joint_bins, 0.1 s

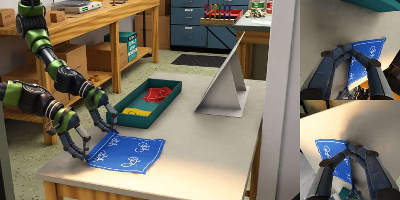R joints -34 -22 92 -82 -32 -86, 415 -108 34, 48 0 -88, -88 0 -48, 0, tips 0 -7 146, 12 4 147, -12 4 147. L joints -36 -22 91 -81 -34 -86, 415 100 33, 47 0 -88, 88 0 47, 0, tips 0 8 145, 12 -4 146, -12 -4 147. Torso joints 770. Base. Camera 1007 -1136 621, -32 89 -34, 94 33 -1

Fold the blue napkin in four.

128 128 128 128 128 128 0 128 128 128 128 128 128 128 128 128 128 128 128 128 128 128 0 128 128 128 128 128 128 128 128 128 128 128 128 128
